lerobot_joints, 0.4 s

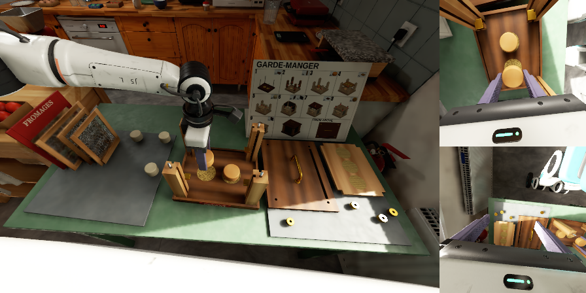R joints 37 107 -5 123 121 -109 32, 260 -404 339, 0 0 -100, 0 100 0, 128. L joints 98 26 -107 104 -86 76 -14, 423 83 112, 0 0 -100, -100 1 0, 57. Torso joints 404. Base. Head 6 53. Camera 144 7 545, 60 6 -80, 10 -99 0
{"right_j1.pos": 37.1, "right_j2.pos": 106.5, "right_j3.pos": -4.7, "right_j4.pos": 123.1, "right_j5.pos": 120.8, "right_j6.pos": -109.0, "right_j7.pos": 32.3, "right_grip.pos": 100, "left_j1.pos": 98.4, "left_j2.pos": 26.2, "left_j3.pos": -106.9, "left_j4.pos": 104.0, "left_j5.pos": -85.6, "left_j6.pos": 75.5, "left_j7.pos": -14.3, "left_grip.pos": 45, "t1.pos": 404.3, "forward.pos": 0.0, "left.pos": 0.0, "turn_left.pos": 0.0, "pan.pos": 5.7, "tilt.pos": 52.7}

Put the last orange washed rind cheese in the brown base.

{"right_j1.pos": 37.2, "right_j2.pos": 106.5, "right_j3.pos": -4.8, "right_j4.pos": 123.1, "right_j5.pos": 120.8, "right_j6.pos": -109.0, "right_j7.pos": 32.3, "right_grip.pos": 100, "left_j1.pos": 93.3, "left_j2.pos": 25.1, "left_j3.pos": -109.8, "left_j4.pos": 102.2, "left_j5.pos": -91.0, "left_j6.pos": 71.3, "left_j7.pos": -13.6, "left_grip.pos": 43, "t1.pos": 404.3, "forward.pos": 0.0, "left.pos": 0.0, "turn_left.pos": 0.0, "pan.pos": 5.7, "tilt.pos": 52.7}
